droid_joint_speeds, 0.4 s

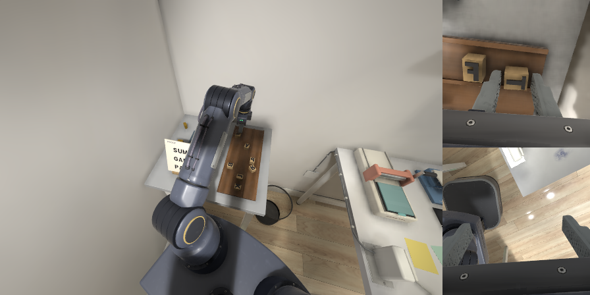R joints 33 -6 16 69 -18 110 -25, 296 -420 1234, 0 0 -100, 0 -100 0, 110. L joints 2 58 -23 54 0 65 100, 623 336 833, 0 0 -100, 92 40 0, 36. Torso joints 477. Base. Head 36 52. Camera 34 44 1484, 50 36 -79, 59 -81 0

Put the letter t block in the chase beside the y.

[0.00, 0.00, 0.00, 0.00, 0.00, 0.00, 0.00, 0.00, 0.00, 0.00, 0.00, 0.00, 0.00, 0.00, 0.00, 0.79, 0.000, 0.000, 0.000, 0.000, 0.00, 0.00]
